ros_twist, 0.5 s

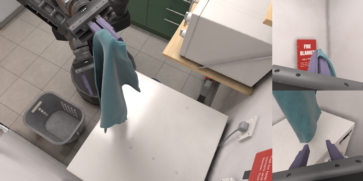R 602 -45 1006, 80 14 -58, 18 -98 0, 50. L 743 41 1466, 91 33 24, 39 -89 -25, 3. Camera 1028 4 1810, -42 13 -90, 27 96 1

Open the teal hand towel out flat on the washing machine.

right_twist: {linear: {x: 0.000, y: 0.000, z: 0.000}, angular: {x: 0.00, y: 0.00, z: 0.00}}
right_gripper: {position: 0.050}
left_twist: {linear: {x: 0.000, y: 0.000, z: 0.000}, angular: {x: 0.00, y: 0.00, z: 0.00}}
left_gripper: {position: 0.000}
